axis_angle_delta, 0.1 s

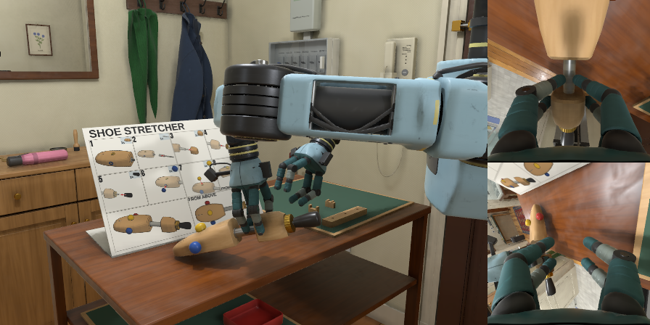R 398 -154 108, 37 59 -72, -47 -55 -69, 40, tips 19 -28 131, 19 28 131, -19 28 131, -19 -28 131. L 419 31 89, -21 6 -98, 4 -100 -7, 8, tips 19 13 130, 19 -12 131, -19 -32 131, -19 31 131. Base. Camera 146 790 387, 36 -91 -21, -93 -37 0

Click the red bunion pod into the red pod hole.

right position: -0.2 -1.5 0.8; rotation: 0.36 0.71 -0.60 23.3; index: 0.0 0.0 0.0; middle: 0.0 0.0 0.0; ring: 0.0 0.1 0.0
left position: 1.6 -0.9 -0.8; rotation: 0.03 -0.14 0.99 25.8; gripper: 0.0; thumb: 0.0 -1.5 -0.6; index: -0.1 2.2 -1.0; middle: -0.1 3.4 -1.4; ring: 0.0 -3.3 -1.2
base: 0.0 0.0 0.0
